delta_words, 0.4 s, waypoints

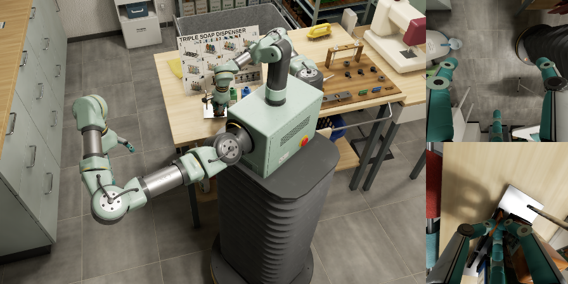R -21 1184 1285, -11 99 10, -2 -10 99, 0, tips 0 -10 147, 6 4 146, -5 4 146. L -379 915 756, 0 100 0, 73 0 69, 142, tips 0 82 147, 71 -41 147, -71 -41 147. Base. Camera 1231, -3 74 67, 100 4 0

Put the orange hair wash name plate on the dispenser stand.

R left 4 down 6 away 3 tipaway 3 tipright 5 open 9t500517490i481488486m519487486 L left 1
